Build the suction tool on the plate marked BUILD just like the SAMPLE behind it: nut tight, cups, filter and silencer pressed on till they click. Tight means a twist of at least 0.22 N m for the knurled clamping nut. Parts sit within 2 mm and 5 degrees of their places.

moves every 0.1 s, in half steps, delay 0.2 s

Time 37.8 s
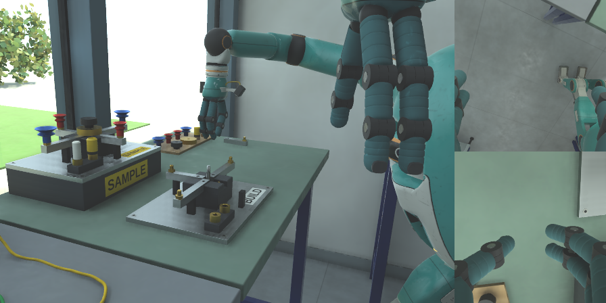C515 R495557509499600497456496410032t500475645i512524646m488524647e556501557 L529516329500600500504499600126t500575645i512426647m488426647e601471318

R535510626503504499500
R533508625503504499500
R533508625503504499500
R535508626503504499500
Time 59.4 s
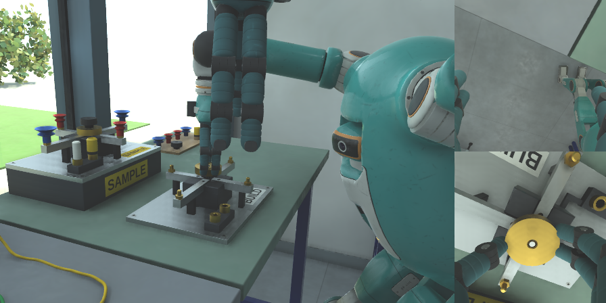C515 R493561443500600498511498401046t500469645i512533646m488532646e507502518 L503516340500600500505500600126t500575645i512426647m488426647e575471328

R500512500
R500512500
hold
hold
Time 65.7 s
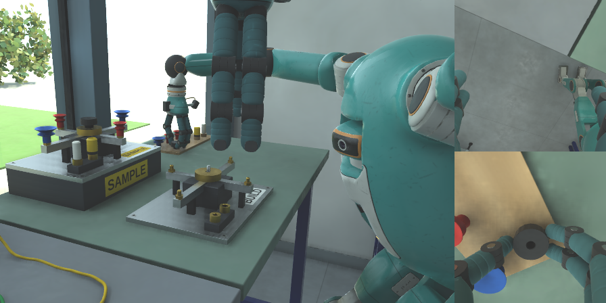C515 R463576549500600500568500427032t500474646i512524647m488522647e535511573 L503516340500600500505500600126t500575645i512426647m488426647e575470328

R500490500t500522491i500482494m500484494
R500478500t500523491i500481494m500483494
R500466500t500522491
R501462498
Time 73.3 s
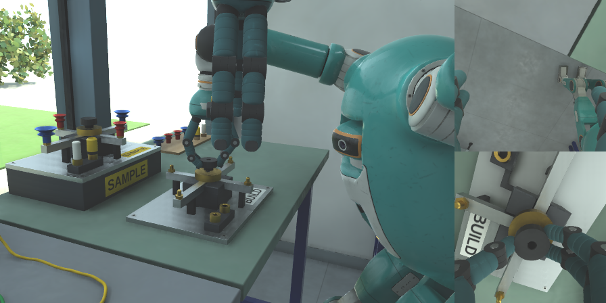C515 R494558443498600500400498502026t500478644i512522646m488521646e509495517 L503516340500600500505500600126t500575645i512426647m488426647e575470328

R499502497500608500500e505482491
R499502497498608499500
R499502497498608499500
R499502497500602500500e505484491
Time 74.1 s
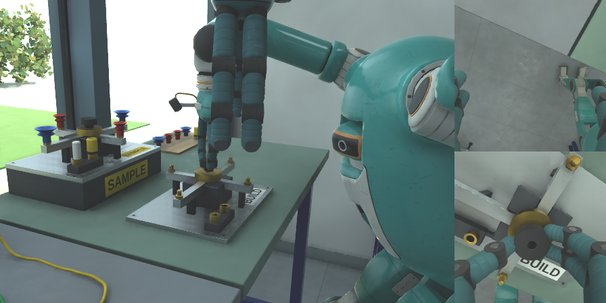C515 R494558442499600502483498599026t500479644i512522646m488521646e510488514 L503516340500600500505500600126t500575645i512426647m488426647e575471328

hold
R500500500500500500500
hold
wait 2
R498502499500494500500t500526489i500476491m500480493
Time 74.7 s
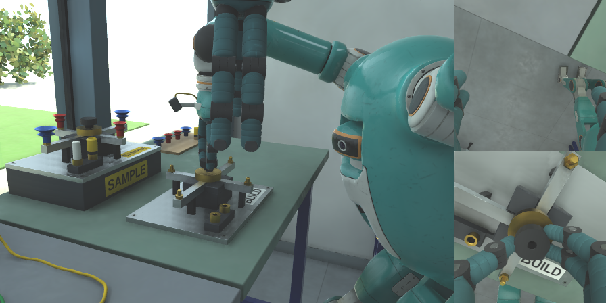C515 R494558442499600502486498599026t500479644i512522646m488521646e510488514 L503516340500600500505500600126t500575645i512426647m488426647e575470328

R500502500500484500500t500511496i500490497m500492498
R500502500498448499500t500499500i500501500m500501500
R500502500498410499500t500498500i500502500m500502500
R500502500499392502500t500497500i500503500m500503500e495518506
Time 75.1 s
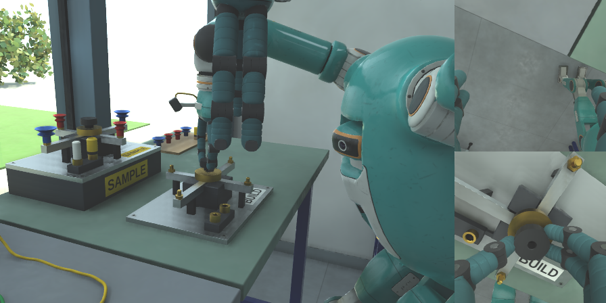C515 R494558442499600502476498597027t500478645i512522646m488521646e510488514 L503516340500600500505500600126t500575645i512426647m488426647e575470328

R502502501499390502500t500497500i500503500m500503500
R499500502500390500500t500495500i500504500m500505500e497510505
R499500502500390500500m500505500
R499498502499388502500i500503500
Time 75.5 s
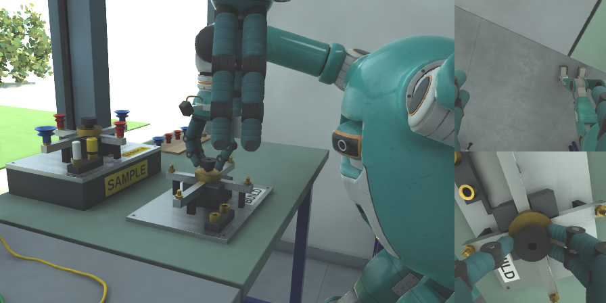C515 R494559443499600500415499552034t500474645i512526646m488525646e509492516 L503516340500600500505500600126t500575645i512426647m488426647e575470328

R499500502500388500500m500502500
R499500502500390500500e497514505
R499502502500390500500
R497500501499390502500t500499500
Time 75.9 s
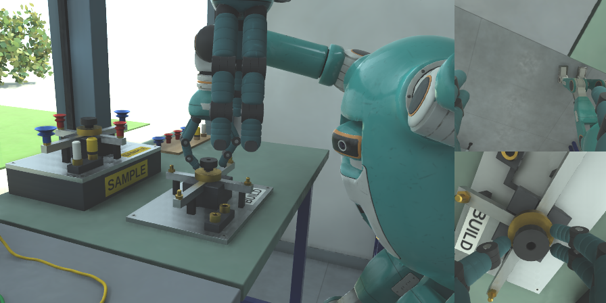C515 R494558443499600499401499483041t500471645i512528646m488529646e509496517 L503516340500600500505500600126t500575645i512426647m488426647e575470328

R497500501499388502500e497512501
R500500500502390501500
R500500500502390501500
R498500499500390500500e498512499
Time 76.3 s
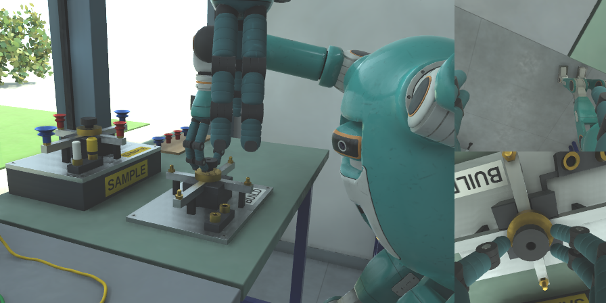C515 R493558443500600498454498411042t500470645i512529646m488529646e508499518 L503516340500600500505500600126t500575645i512426647m488426647e575471328

R497500501500390500500
R498500499499388502500
R499502497499388502500e498506495
R499500497500390500500
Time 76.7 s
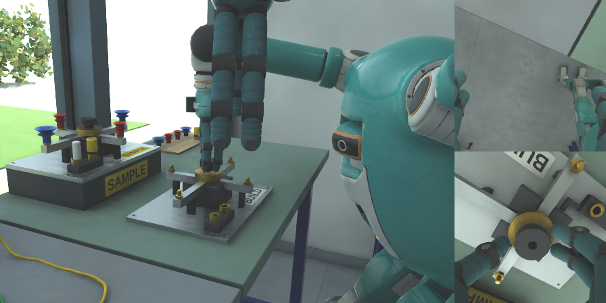C515 R493558443501600499533499406042t500470645i512529646m488529646e507501518 L503516340500600500505500600126t500575645i512426647m488426647e575470328

R501500498500390500500
R500500500500390500500
R500500500499388502500e499504497
R501500498501388503500
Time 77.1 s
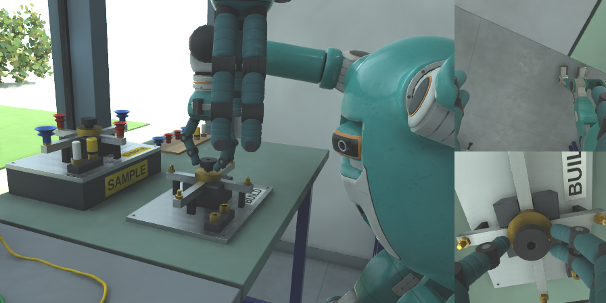C515 R493558443502600499591498459042t500470645i512529646m488529646e507503517 L503516340500600500505500600126t500575645i512426647m488426647e575471328

R501500498501390503500
R501500498500390500500
R501500498500388500500t500503500i500496500m500496500e500504500
R500502500500390500500t500504500
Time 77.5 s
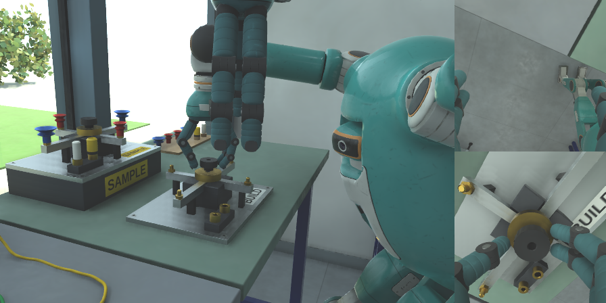C515 R493558442501600501592499539042t500470645i512529646m488529646e507505516 L503516340500600500505500600126t500575645i512426647m488426647e575471328

R500500500500400500500i500496500m500496500
R502500501500442500500t500504500i500496500m500496500
R500500500499492502500t500503500i500496500m500496500
R500500500500548500500t500504500i500496500m500496500e501492498
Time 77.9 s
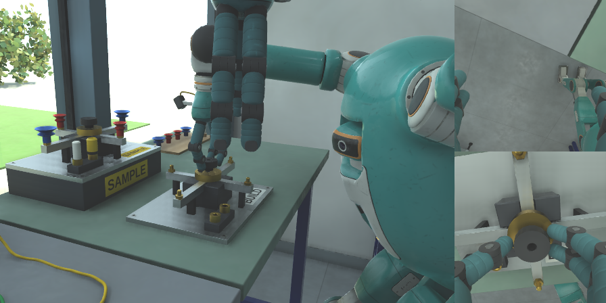C515 R493558442501600502541498591035t500474645i512525646m488525646e507507515 L503516340500600500505500600126t500575645i512426647m488426647e575471328

R500500500500590500500i500496500m500496500
R498500499500608500500t500504499i500497499m500497499
R497502501500612500500t500516494i500487496m500487496e501490503
R497500501500610500500t500528487i500478491m500478491
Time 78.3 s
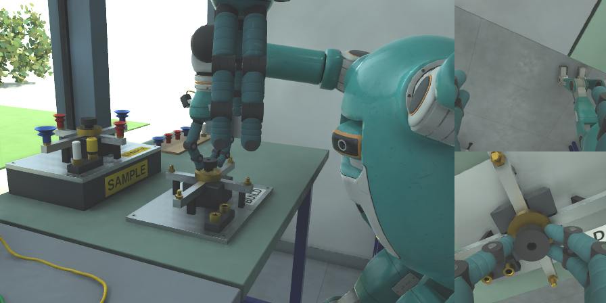C515 R493558442501600501575499567030t500476645i512523647m488523647e507506515 L503516340500600500505500600126t500575645i512426647m488426647e575470328

R499500502500610500500t500530485i500475490m500475490
R500500500498610499500t500530485i500474489m500474489
R500498500499612497500t500527487i500476491m500476491e502490505
R500498500501612498500t500521491i500480493m500481493
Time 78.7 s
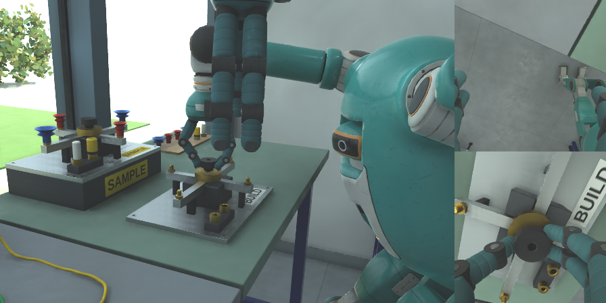C515 R493559443501600500600499492026t500479644i512521646m488521646e507504516 L503516340500600500505500600126t500575645i512426647m488426647e575470328

R500498500500612500500t500520492i500482494m500482494
R500498500500612500500t500524490i500479492m500480493
R500500500500612500500t500527488i500477491m500477492e503484504
R500500500500610500500t500530485i500474489m500475490
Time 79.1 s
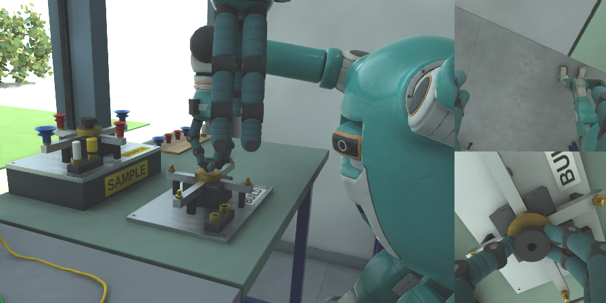C515 R493559443501600499561498421026t500478644i512521646m488521646e507503517 L503516340500600500505500600126t500575645i512426647m488426647e575470328

R500498500500612500500
R500498500500612500500
R500500500500612500500i500475490e503484499
R500500500498610499500
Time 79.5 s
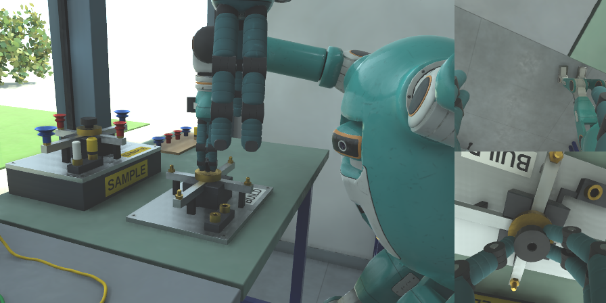C515 R493559443500600499484499401025t500478644i512521646m488521646e508500518 L503516340500600500505500600126t500575645i512426647m488426647e575471328

R500498500498612499500
R498498499501612498500
R499500497501610498500e504480493
R501500498500612500500
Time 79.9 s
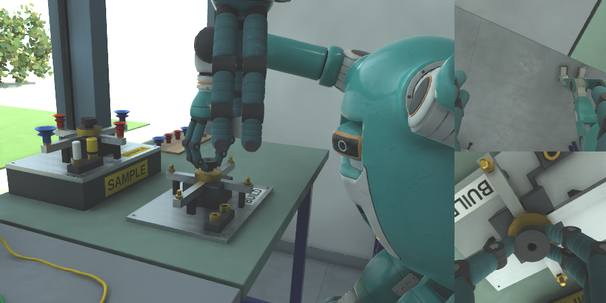C515 R494559443499600499417498444025t500478644i512521646m488521646e508498518 L503516340500600500505500600126t500575645i512426647m488426647e575471328

R500498500500612500500
R498498499500612500500
R499500497500610500500t500525489i500479492m500480492e504482493
R499500497500610500500t500524490i500480493m500480493
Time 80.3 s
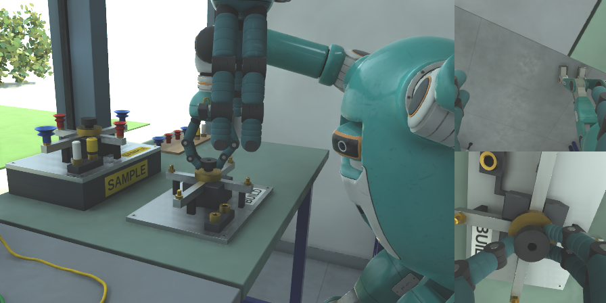C515 R494559443499600500403499523025t500478644i512521646m488521646e509495517 L503516340500600500505500600126t500575645i512426647m488426647e575471328

R498500499500612500500t500523490m500481493
R498500499498612499500t500523491i500481493e504484496
R499500497498604499500t500522491m500482493
R501500498501564498500t500524489i500480492m500480492
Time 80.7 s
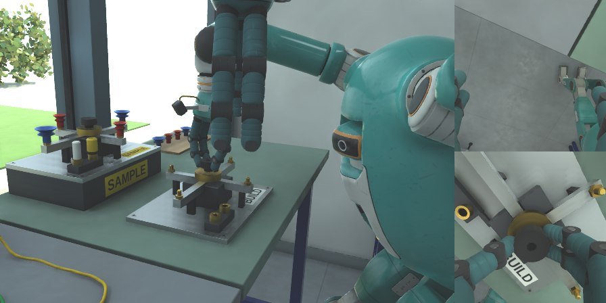C515 R493559442499600501451498587026t500478644i512521646m488521646e509492515 L503516340500600500505500600126t500575645i512426647m488426647e575470328

R501500498500524500500t500521492i500482494m500483494
R501500498500504500500
Rt500523490i500481493m500481493
Rt500519493i500484495m500485495
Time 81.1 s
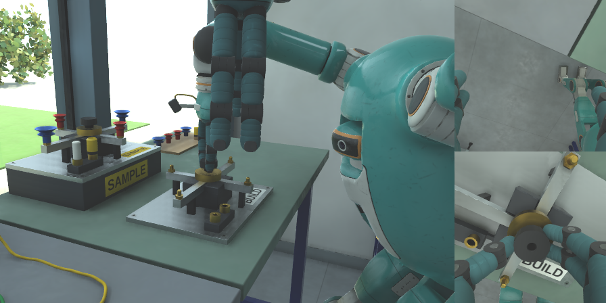C515 R493559442499600502488498599026t500478644i512521646m488521646e510489514 L503516340500600500505500600126t500575645i512426647m488426647e575470328

R501500498500496500500t500507498i500494499m500495499
R500500500500486500500t500499500i500501500m500501500
R502500501500448500500t500498500i500502500m500502500
R502500501500410500500t500497500i500503500m500503500e497510505
R502500501500394500500t500496500i500503500m500504500
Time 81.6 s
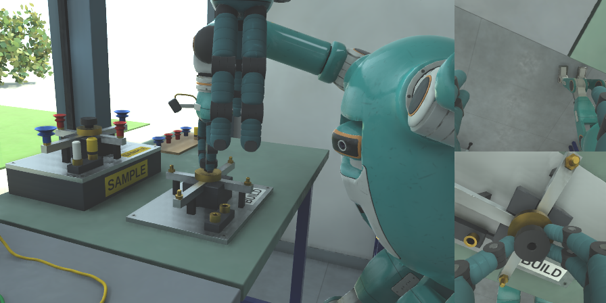C515 R493559442499600502483498599028t500477645i512522647m488522647e510490514 L503516340500600500505500600126t500575645i512426647m488426647e575470328

R499500502500390500500t500494501i500505500m500506500
R499500502500388500500e497512510
R499500502499390502500m500503500
R501500503499388502500t500499500
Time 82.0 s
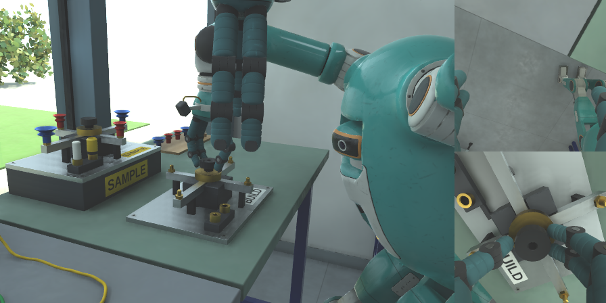C515 R494559442499600501422498562036t500473645i512526647m488526647e509493515 L503516340500600500505500600126t500575645i512426647m488426647e575470328

R498500504500388500500
R499500502500390500500e497514505
R499500502500388500500
R497500501502388501500
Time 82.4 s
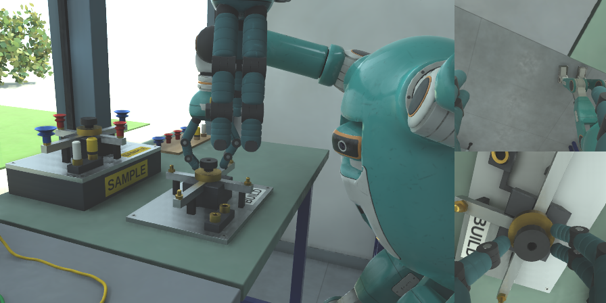C515 R494559443498600499401498485042t500470646i512529647m488529647e508496517 L503516340500600500505500600126t500575645i512426647m488426647e575471328

R497500501500390500500e498508499
R498500499500390500500
R497500501499388502500
R500502500499388502500
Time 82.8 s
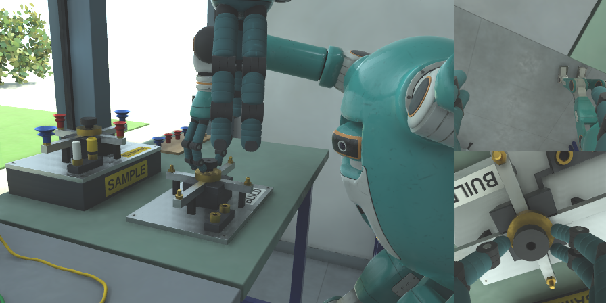C515 R493559443500600499443499418042t500470645i512529647m488529647e508499518 L503516340500600500505500600126t500575645i512426647m488426647e575471328

R498500499500388500500e499506497
R498500499502390501500
R499500497501390503500
R501502498500388500500
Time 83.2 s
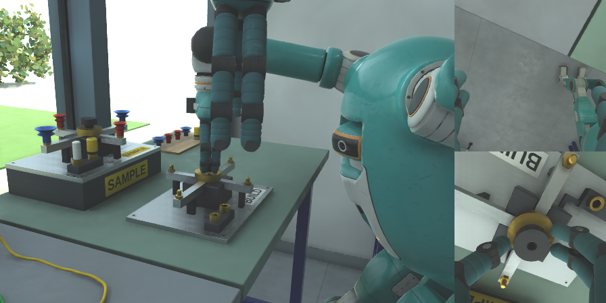C515 R493559443501600498522498403042t500470645i512529647m488529647e507502518 L503516340500600500505500600126t500575645i512426647m488426647e575471328

R500500500500388500500e498508495
R498500499500390500500
R499500497499390502500
R501500498499390502500e499506497
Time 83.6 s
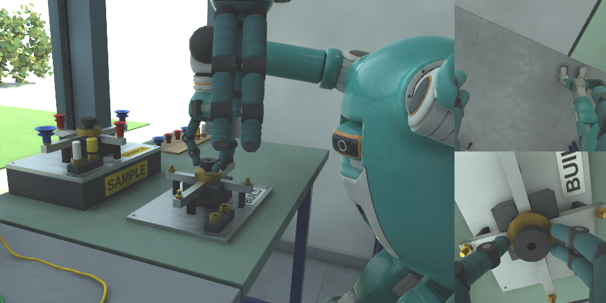C515 R493559443502600500587498450042t500470645i512529647m488529647e507504517 L503516340500600500505500600126t500575645i512426647m488426647e575471328

R503500499500388500500
R501500498500388500500
R501500498500390500500t500504500i500495500m500496500e500502496
R502500501501390503500t500505500i500494500m500495500
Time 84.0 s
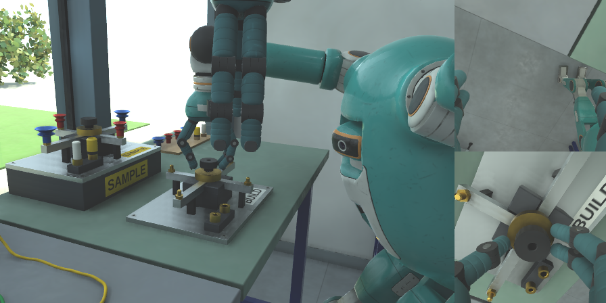C515 R493559443501600500598499519042t500470645i512529647m488529647e507505516 L503516340500600500505500600126t500575645i512426647m488426647e575471328

R503500499499396502500t500505500m500495500
R500502500500440500500t500505500i500494500m500495500
R498500499500494500500t500505500i500494500m500495500
R498498499500548500500t500501500i500497500m500495500
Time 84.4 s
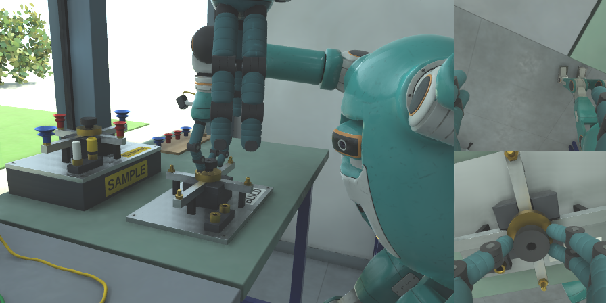C515 R493559442500600501545499589034t500474645i512524647m488525647e507507515 L503516340500600500505500600126t500575645i512426647m488426647e575470328

R500500500500590500500t500506498i500495498m500496499e501490503
R500500500500608500500t500519493i500485494m500486495
R497500501500610500500t500530486i500476490m500477491
R497500501500612500500t500533483i500473489m500475489
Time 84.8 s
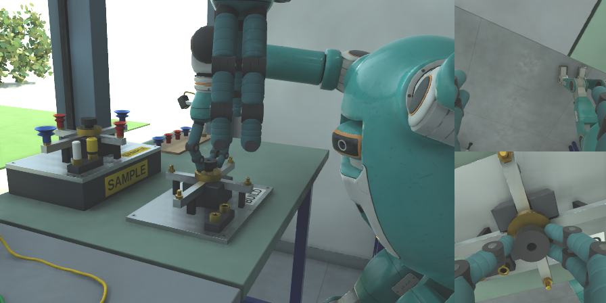C515 R493559442501600501567499574030t500476646i512523647m488523647e507506515 L503516340500600500505500600126t500575645i512426647m488426647e575470328

R499498502500612500500i500473489m500474490e502490505
R500498500500612500500t500529486i500474490m500476491
R500498500498610499500t500530485m500475490
R500498500498612499500t500527488i500476491m500478492e502488505
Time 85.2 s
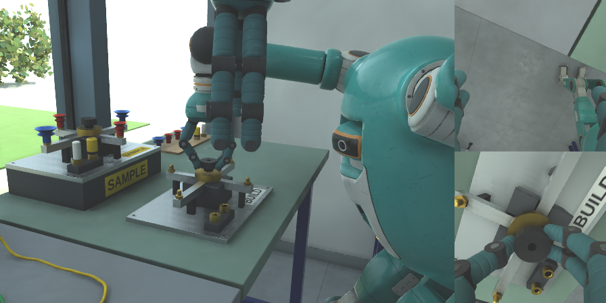C515 R493559443501600501600499501026t500479645i512522646m488522646e507505516 L503516340500600500505500600126t500575645i512426647m488426647e575470328

R500498500501612498500t500530485i500474489m500476490
R500498500501612498500t500529486i500475490
R500498500500610500500t500530485i500474489
R500498500500610500500t500531484i500473488m500474489e503482504
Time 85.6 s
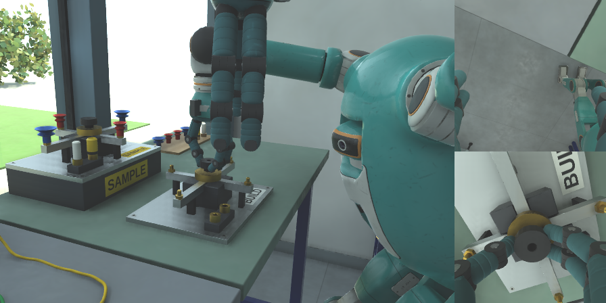C515 R493559443502600499569499428026t500479645i512522646m488521646e507503517 L503516340500600500505500600126t500575645i512426647m488426647e575470328

R500498500500610500500
R500498500500612500500
R501498498500612500500
R501498498500612500500e503486499
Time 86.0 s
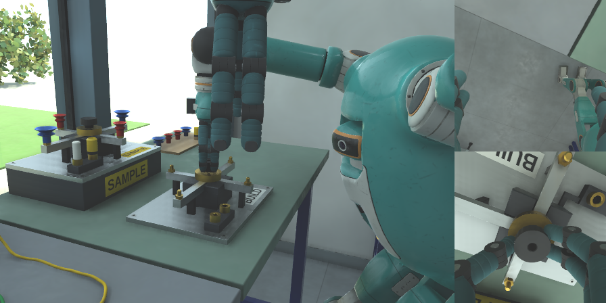C515 R493559443501600499495499400026t500479645i512521646m488521646e508501518 L503516340500600500505500600126t500575645i512426647m488426647e575471328

R498498499500612500500
R498498499500612500500
R499498497500612500500e504482497
R499498497500610500500
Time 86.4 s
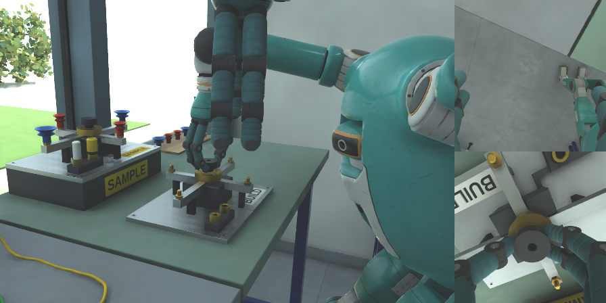C515 R494559443499600499423499436026t500479645i512521646m488521646e508498518 L503516340500600500505500600126t500575645i512426647m488426647e575470328

R498498499500612500500
R498498499500612500500e504484497
R498498499498612499500
R498498499498612499500
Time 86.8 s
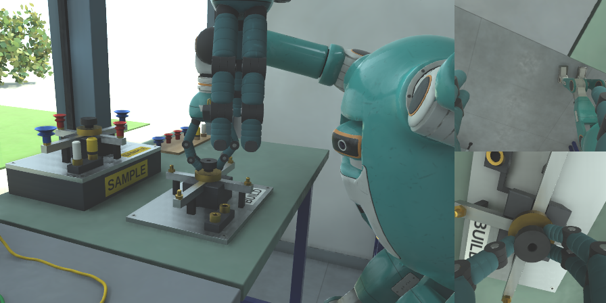C515 R494559443498600500401498513026t500479645i512521646m488521646e509495517 L503516340500600500505500600126t500575645i512426647m488426647e575470328

R498498499500612500500t500529486i500475490m500476491e503482490
R498498499501612498500t500524490i500479493m500481493
R498498499501602498500t500527487i500477491m500478491e506480492
R500498500500564500500t500526488m500479492
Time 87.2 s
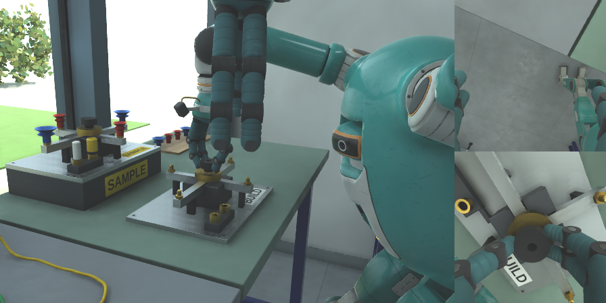C515 R494559442499600501442498581026t500479645i512521646m488521646e509492515 L503516340500600500505500600126t500575645i512426647m488426647e575470328

R500498500500526500500t500523490i500480493m500482493
hold
hold
hold
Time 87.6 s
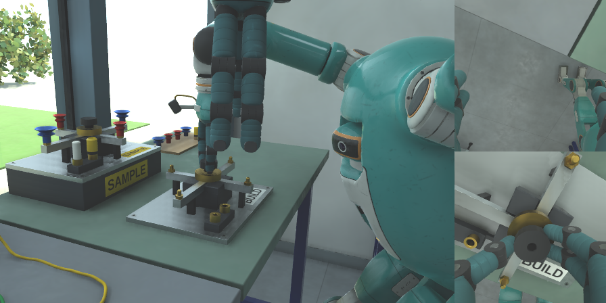C515 R493559442499600502487498599026t500478645i512521646m488521646e510490514 L503516340500600500505500600126t500575645i512426647m488426647e575471328

hold
hold
R500496500
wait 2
R502496501499496502500t500512496i500490497m500490497
R502496501499486502500t500499500i500499500m500499500
R502496501500448500500t500499500i500501500m500502500
R502498501500410500500t500498500i500503500m500503500
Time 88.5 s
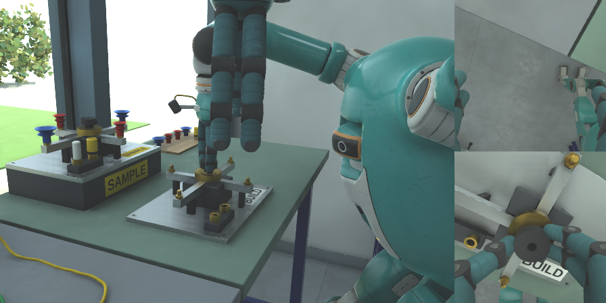C515 R493559442499600502487498599026t500478645i512522647m488521646e510490514 L503516340500600500505500600126t500575645i512426647m488426647e575471328

R502500501500394500500t500497500i500504500m500504500e496514504
R501502503500390500500t500495500i500506500m500506500
R499500502500388500500t500495500
R499502502500390500500m500503500e497512505
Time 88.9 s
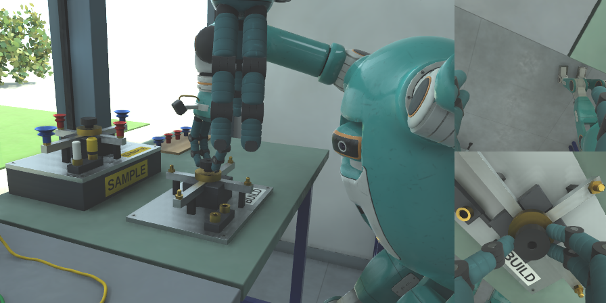C515 R494559443499600501436499577033t500475645i512525647m488524647e509492516 L503516340500600500505500600126t500575645i512426647m488426647e575471328

R499500502499390502500
R499500502499388502500i500500499
R499500502502390501500
R499500502502390501500e497512501
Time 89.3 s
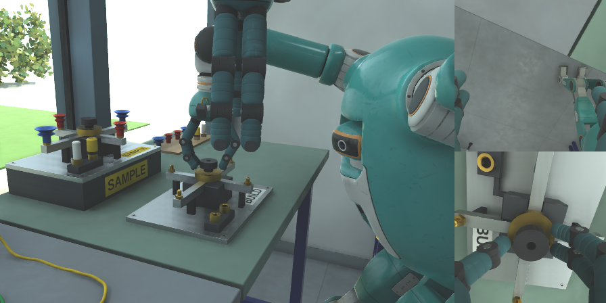C515 R494559443499600500401499516042t500470645i512529647m488529647e509495517 L503516340500600500505500600126t500575645i512426647m488426647e575470328

R500500500500388500500
R500500500500388500500
R497500501500388500500e499508502
R497500501500388500500
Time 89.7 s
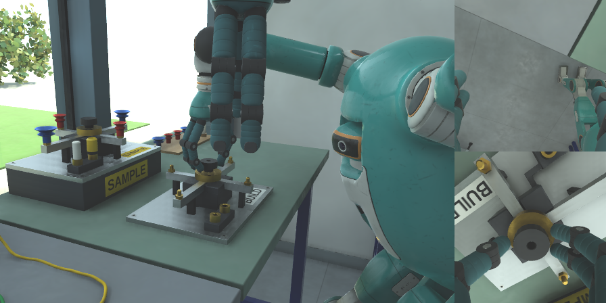C515 R493559443499600499427499431042t500470645i512529646m488529647e508499518 L503516340501600500505500600126t500575645i512426647m488426647e575471328

R498500499499388502500
R498502499499390502500
R498500499500390500500e498508495
R499500497502388501500
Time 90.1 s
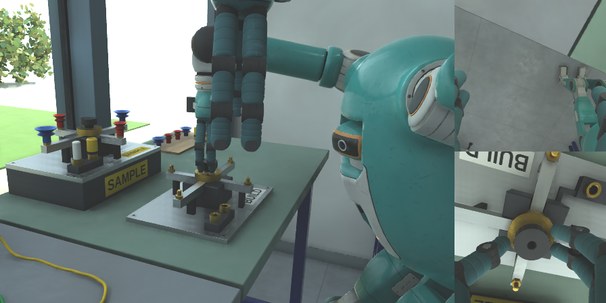C515 R493559443500600498502498400042t500470645i512529646m488529647e508501518 L503516340500600500505500600126t500575645i512426647m488426647e575470328

R501500498502390501500
R500500500500390500500e498508495
R498500499499388502500
R499500497499388502500
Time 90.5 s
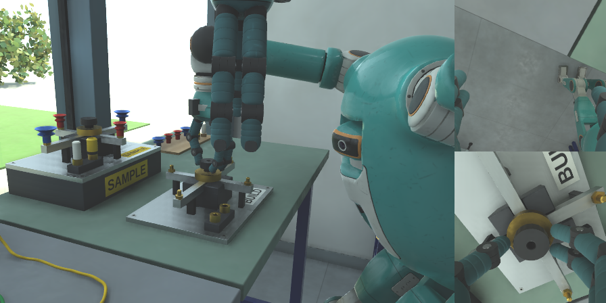C515 R493559443502600500574499433042t500470645i512529646m488529647e507504517 L503516340500600500505500600126t500575645i512426647m488426647e575470328

R501500498500390500500e499502493
R501500498500390500500
R501500498499388502500
R503500499500388500500t500504500i500497500m500496500
